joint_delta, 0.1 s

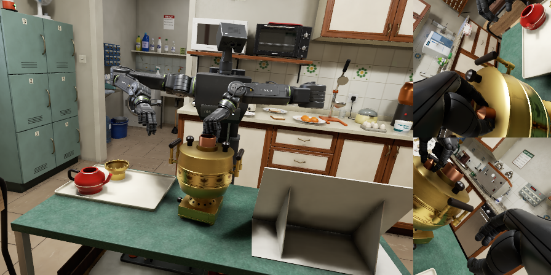R joints 119 80 -123 129 63 -28 31, 490 -223 263, 32 19 -93, 77 52 38, 26, tips 13 21 104, 20 59 105, 5 60 105, -8 34 55, -18 33 50. L joints 98 34 -94 119 58 -62 40, 498 8 265, 25 10 -96, -64 76 -9, 8, tips 11 -25 104, 14 -53 106, 6 -38 53, -9 -36 46, -18 -35 42. Torso joints 701. Base. Camera 1371 96 532, -95 -12 -29, -15 99 8

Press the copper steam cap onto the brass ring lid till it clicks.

R444527506517294448674498t500499500i500499500m500499500r500500501l500500501 L502499501499503499498509t501508500i499491499m500501503r500501503l500501502 B500500500
